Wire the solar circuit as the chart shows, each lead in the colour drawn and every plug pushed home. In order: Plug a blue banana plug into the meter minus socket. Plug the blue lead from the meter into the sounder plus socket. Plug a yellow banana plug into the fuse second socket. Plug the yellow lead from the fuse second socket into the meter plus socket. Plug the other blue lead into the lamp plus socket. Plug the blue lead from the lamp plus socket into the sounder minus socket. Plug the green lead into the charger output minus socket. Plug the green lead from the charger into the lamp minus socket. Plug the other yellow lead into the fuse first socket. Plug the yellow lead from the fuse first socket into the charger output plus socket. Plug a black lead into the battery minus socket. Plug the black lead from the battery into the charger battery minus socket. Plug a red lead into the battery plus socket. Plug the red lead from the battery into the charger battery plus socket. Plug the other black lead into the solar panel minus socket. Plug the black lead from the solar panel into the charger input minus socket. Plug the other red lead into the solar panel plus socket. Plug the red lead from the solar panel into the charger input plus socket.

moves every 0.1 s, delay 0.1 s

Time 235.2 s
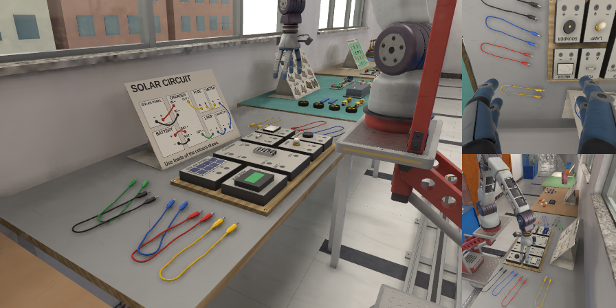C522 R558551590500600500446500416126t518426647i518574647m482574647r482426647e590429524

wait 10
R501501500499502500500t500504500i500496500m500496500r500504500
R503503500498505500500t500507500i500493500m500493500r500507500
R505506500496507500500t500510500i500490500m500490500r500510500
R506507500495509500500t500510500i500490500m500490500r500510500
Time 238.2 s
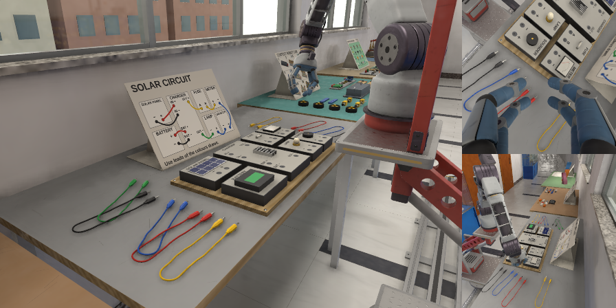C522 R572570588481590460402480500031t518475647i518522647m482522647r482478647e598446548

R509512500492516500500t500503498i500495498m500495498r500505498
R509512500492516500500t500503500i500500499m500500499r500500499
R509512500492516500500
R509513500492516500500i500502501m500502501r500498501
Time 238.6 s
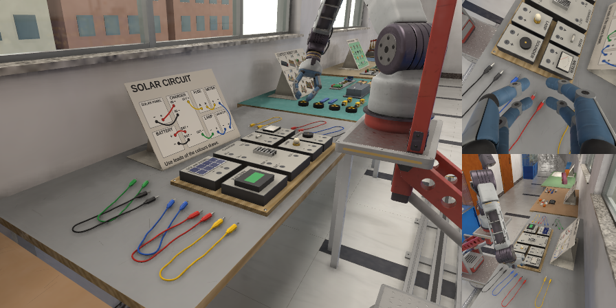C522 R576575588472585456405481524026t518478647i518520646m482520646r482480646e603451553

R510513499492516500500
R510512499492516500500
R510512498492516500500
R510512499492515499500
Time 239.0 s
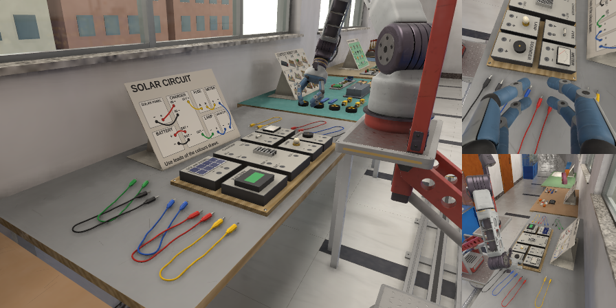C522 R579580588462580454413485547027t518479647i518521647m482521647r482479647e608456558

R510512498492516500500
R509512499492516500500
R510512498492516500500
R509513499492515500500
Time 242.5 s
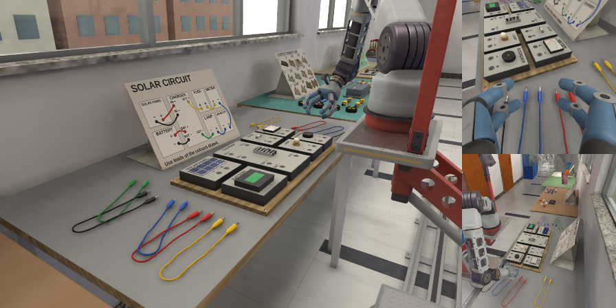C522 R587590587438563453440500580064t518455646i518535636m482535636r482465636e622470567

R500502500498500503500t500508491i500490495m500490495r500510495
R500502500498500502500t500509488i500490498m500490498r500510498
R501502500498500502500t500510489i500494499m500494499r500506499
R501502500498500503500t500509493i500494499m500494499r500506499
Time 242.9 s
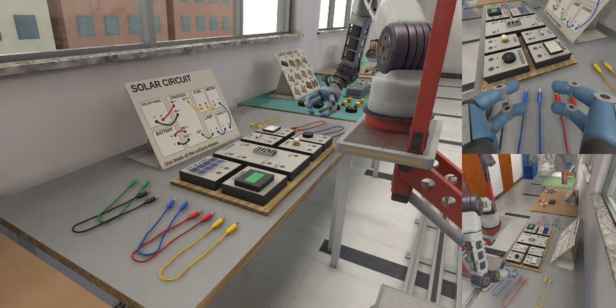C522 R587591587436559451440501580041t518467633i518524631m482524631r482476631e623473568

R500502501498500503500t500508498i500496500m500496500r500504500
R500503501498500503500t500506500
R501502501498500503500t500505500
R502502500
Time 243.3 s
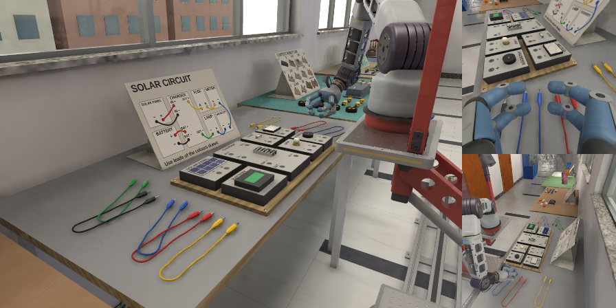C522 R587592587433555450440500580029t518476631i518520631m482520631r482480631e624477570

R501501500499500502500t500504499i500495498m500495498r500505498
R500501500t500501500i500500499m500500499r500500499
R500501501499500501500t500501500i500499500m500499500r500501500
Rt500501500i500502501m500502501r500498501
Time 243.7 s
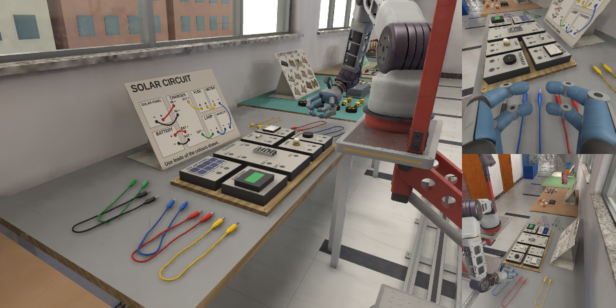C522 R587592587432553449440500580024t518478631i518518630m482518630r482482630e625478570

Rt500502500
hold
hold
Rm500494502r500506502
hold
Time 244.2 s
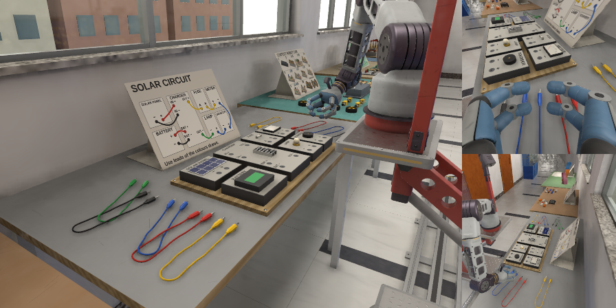C522 R587592587432553449440500580023t518480630i518519630m482519631r482481631e625478571

Rm500494502r500506502
Rm500493502r500507502
Rm500493502r500507502
Rm500494502r500506502
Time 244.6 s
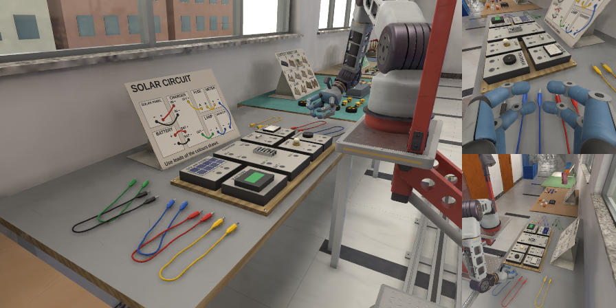C522 R587592587432553449440500580023t518480631i518519630m482511634r482489634e625478571

Rm500498503r500502503
Rm500501503r500499503
Rm500503504r500497504
Rm500503504r500497504
Rm500503504r500497504
Rm500503503r500497503
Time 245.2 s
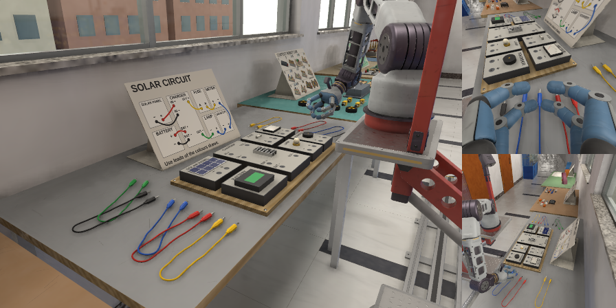C522 R587592587432553449440500580023t518480631i518519630m482512641r482488641e625478571

Rm500504503r500496503
Rm500506504r500494504
Rm500506503r500494503
Rm500506503r500494503
hold
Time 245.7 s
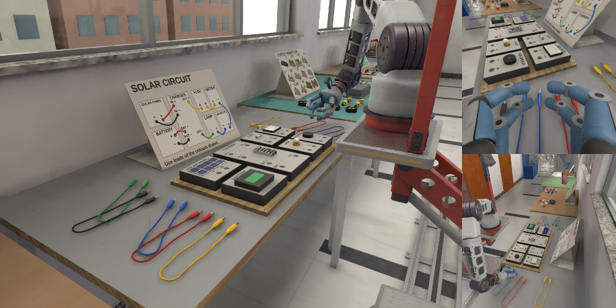C522 R587592587432553449440500580023t518480630i518519630m482518645r482482645e625478571

hold
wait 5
Rm500497500r500503500
hold
hold
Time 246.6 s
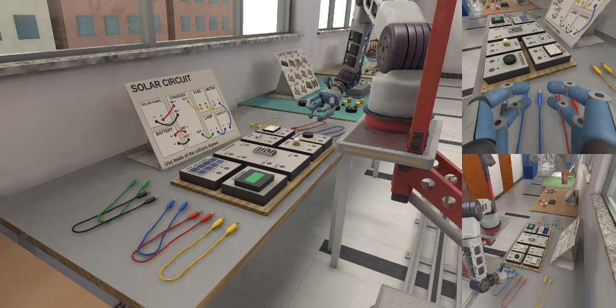C522 R587592587432553449440500580023t518481631i518519630m482520646r482480646e625478571

hold
hold
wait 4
R499502499
R498504499
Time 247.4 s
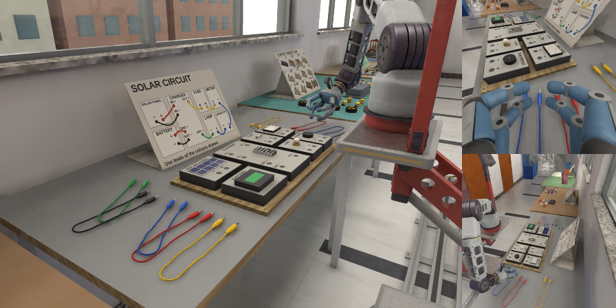C522 R587593587432553449440500580023t518480630i518519630m482518646r482482646e625478571

R497507498
R496510497500501500500
R494513495
R493514494500501500500
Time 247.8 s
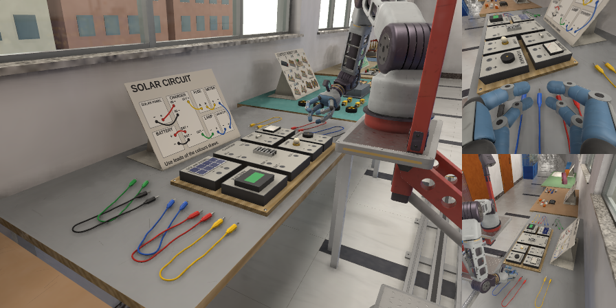C522 R585596586432553449440500580023t518480630i518519630m482518646r482482646e624481572

R493515494500501500500
R493515494
R494514495500501500500
R495511496
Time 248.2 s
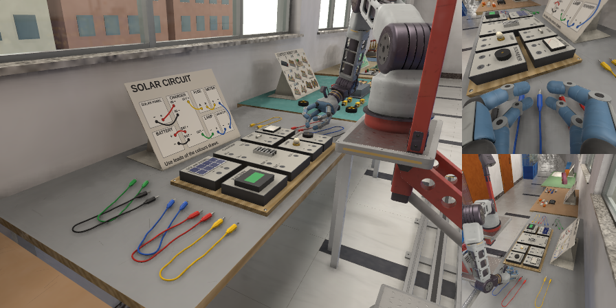C522 R583602584431553450441500581023t518480630i518519630m482518646r482482646e622484573

R496508497
R496506498
hold
hold
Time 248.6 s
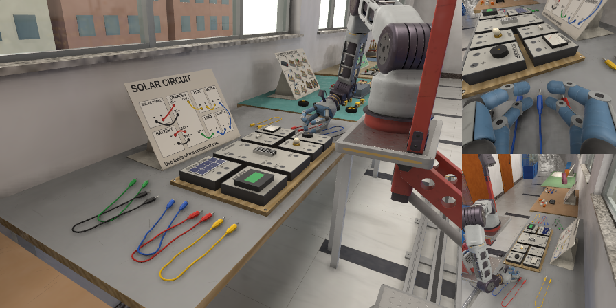C522 R581605583431553450442500581023t518480630i518519630m482518646r482482646e622486574

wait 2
R500501500
hold
R500502500
hold
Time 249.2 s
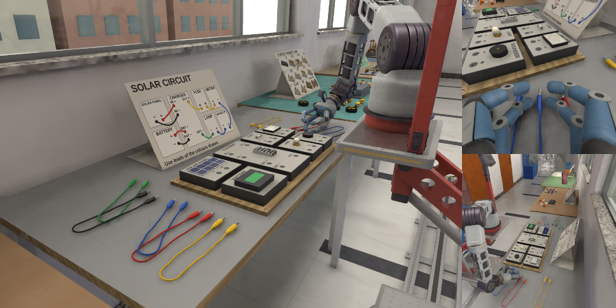C522 R581605583431553450442500581023t518480630i518519630m482518646r482482646e622486574

R500502500
hold
R500501500
R500501500
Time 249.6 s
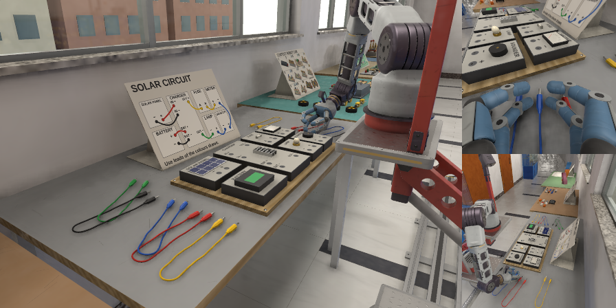C522 R581606583431553450442500581023t518480630i518519630m482518646r482482646e622487574

R500502500
hold
R500501500
R500501500
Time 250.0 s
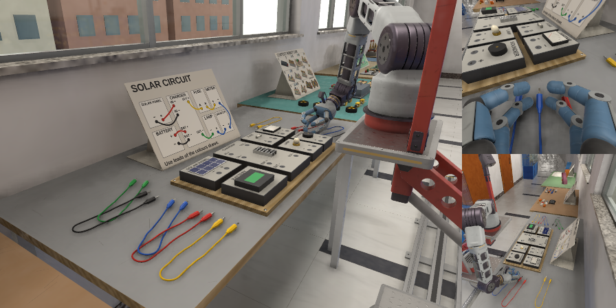C522 R581606583431553450442500581023t518480630i518519630m482518646r482482646e622487574

R500502500
R500502500
R500502500
R501502500r500500501
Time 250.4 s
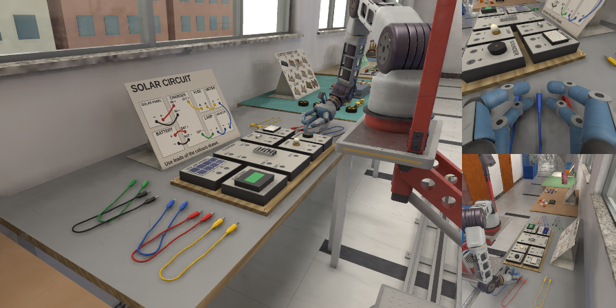C522 R581607583431553450442500581023t518480630i518519630m482518646r482482646e622488574

R500502500r500500501
R500500500m500500501r500500502
Rm500499501r500499502
Rr500498501
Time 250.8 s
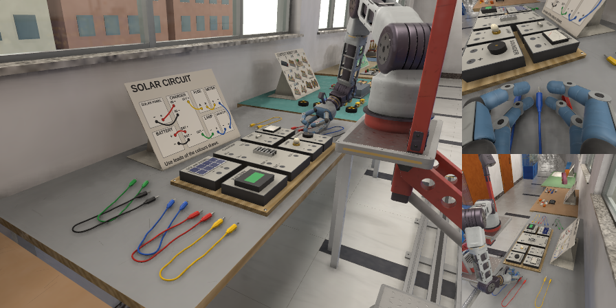C522 R582607583431553450442500581023t518480631i518519630m482518647r482483648e622488574

hold
Rr500497499
Rm500501499r500496498
Rm500491499r500507499
Rm500492500r500507501
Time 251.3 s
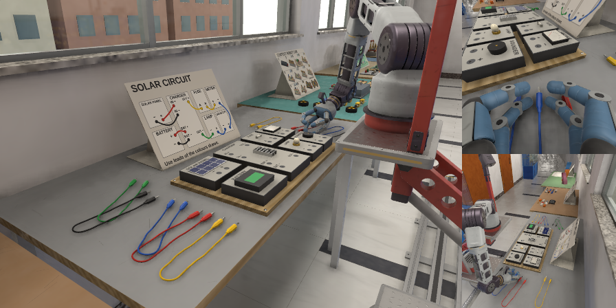C522 R581607583431553450442500581023t518480631i518519630m482517647r482481646e622488574

hold
Rr500507500
Rr500508500
Rr500508500
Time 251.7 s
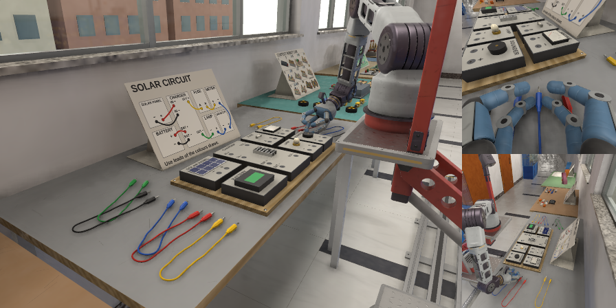C522 R582607583431553450442500581023t518480631i518519630m482512648r482487648e622488574

Rr500510498
Rr500513496
Rr500514494
hold
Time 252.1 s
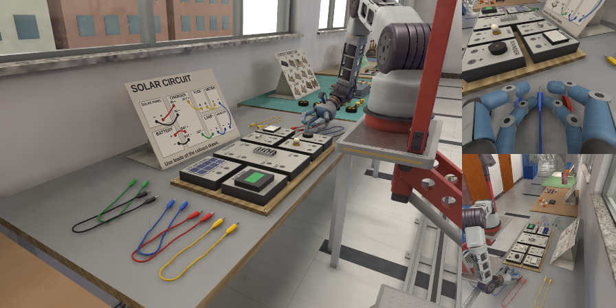C522 R582607583431553450442500581023t518480631i518519630m482514648r482491648e622488574

Rr500511495
Rr500509495
Rr500507496
Rr500506496
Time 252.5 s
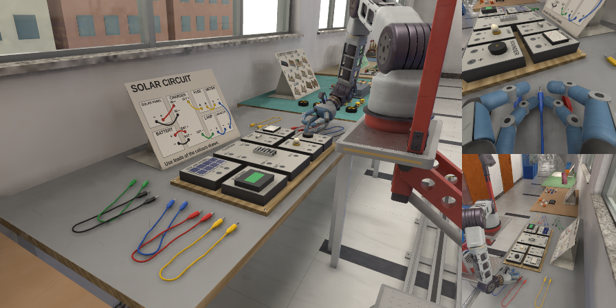C522 R582607583431553450442500581023t518480631i518519630m482514648r482491647e622488574

Rr500506496
R500500500
R500499500m500495499r500508496
R499498500r500509496
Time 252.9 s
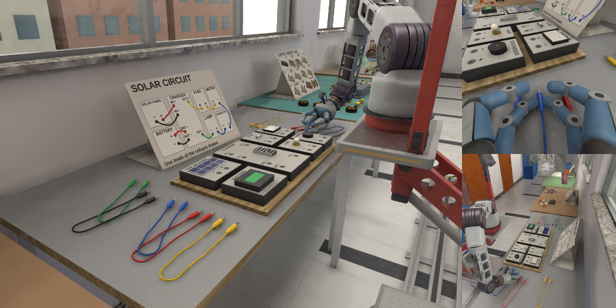C522 R582607583431553450442500581023t518480630i518519630m482515649r482491646e622488574

R499496500r500509497
R500494500r500509498
R501492500
R501491500r500508499
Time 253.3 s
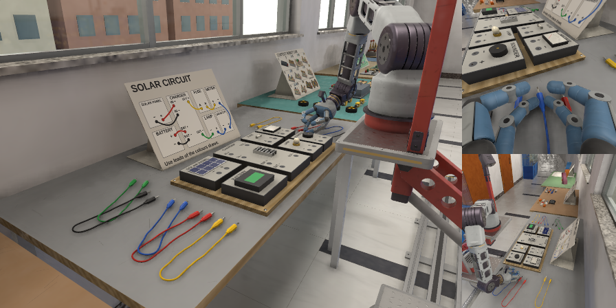C522 R581605583431553450442500581023t518480630i518519630m482514649r482496646e622486574

R500491500r500502500
R499492500r500496501
R500501500r500495501
Rr500495501
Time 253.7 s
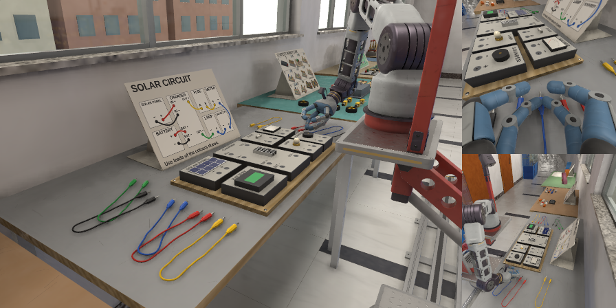C522 R581602583431553450442500581023t518480630i518519630m482510648r482495646e622484573

hold
hold
hold
Rm500503499r500493500
Rm500507499r500492499
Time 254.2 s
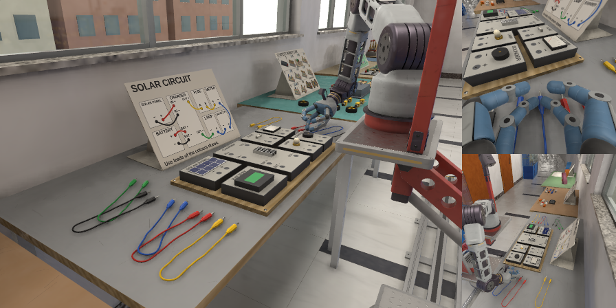C522 R582603583431553450442500581023t518480631i518519630m482510647r482491647e622484573

Rm500508500r500492500
Rm500506500r500494500
hold
hold
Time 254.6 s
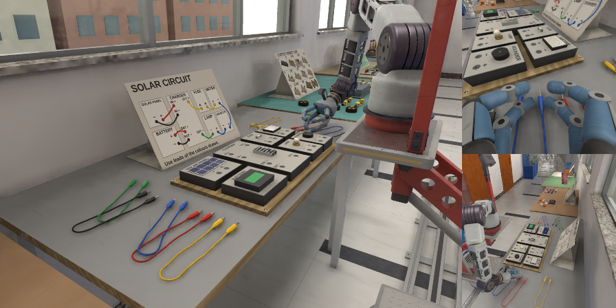C522 R582603583431553450442500581023t518480630i518519630m482517647r482483646e622484573

Rm500501500
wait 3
R500501500499500501500
R500502500498499502500
R500502500498499503500
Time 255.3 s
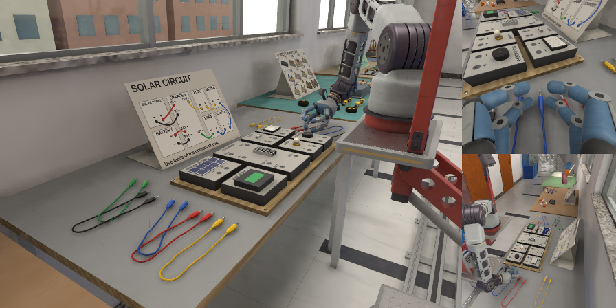C522 R582603583431551449441501581023t518480631i518519630m482518647r482482646e622486574

R500503501498499504500
R501503501497499505500
R500504501496499505500
R500503500496499505500
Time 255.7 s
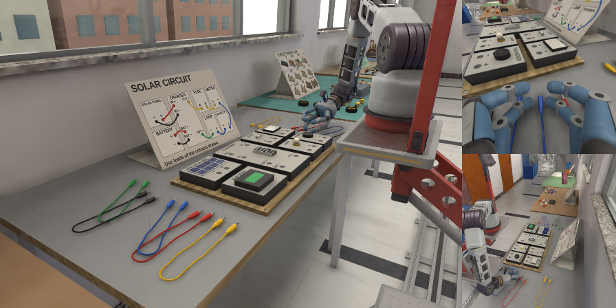C522 R582604583429545446440500580023t518480631i518519630m482518647r482482646e623491575

R500504501497499505500
R501504501497499505500
R501503501497499504500
R500503500497499503500
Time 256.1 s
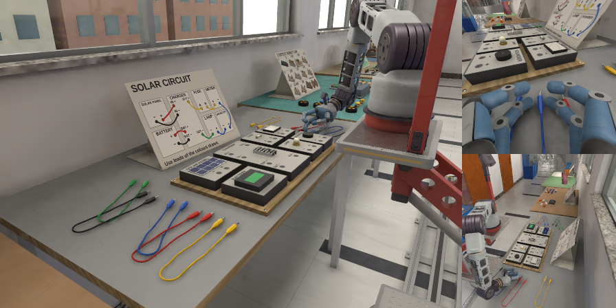C522 R582606583427538443439500579023t518480631i518519630m482518647r482482646e624497577

R500502500498500503500
R500502500
R500500501499500501500
hold
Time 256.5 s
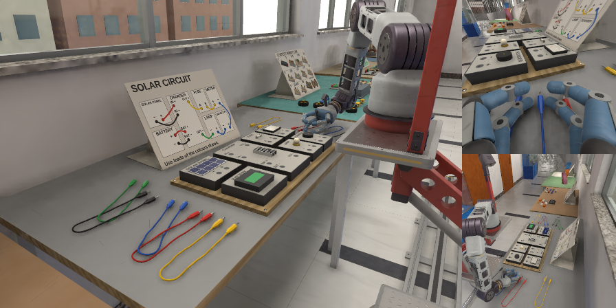C522 R582606583426535442439500579023t518480631i518519630m482518647r482482646e624500577

R500500500
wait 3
R500501500
hold
R500502500
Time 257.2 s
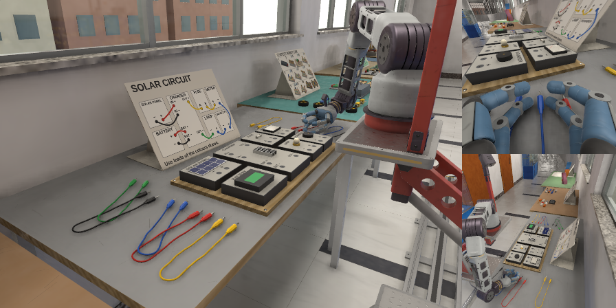C522 R582606583426534442438500579023t518480631i518519630m482518647r482482646e624500577

hold
hold
R500501500
R500502500
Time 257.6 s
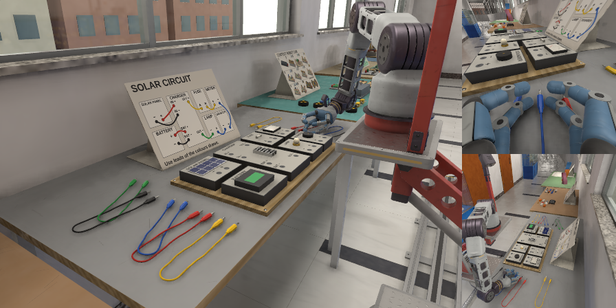C522 R582607583426534442438500579023t518480631i518519630m482518647r482482646e624501577

R500502500r500499501
R499502500
hold
R500502500
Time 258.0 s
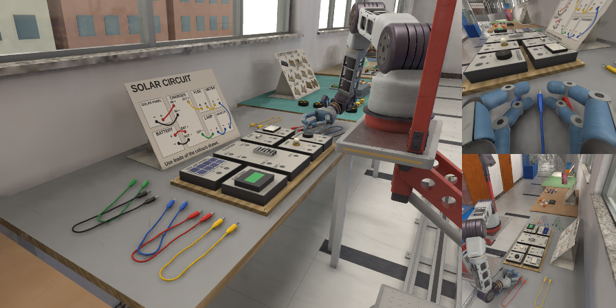C522 R582607583426534442438500579023t518480630i518519630m482518646r482482647e624501577

R500500500r500501499
hold
Rm500501501r500502499
Rr500501500
Rr500499500
hold
Rm500500499r500499500
R500501500
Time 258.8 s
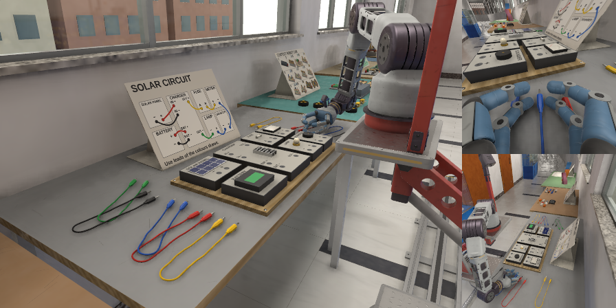C522 R582607583426534442438500579023t518480631i518519630m482518647r482482646e624501577

R500502500
hold
Rm500501500r500500501
Rm500501501
hold
Rr500500501
Rm500500501
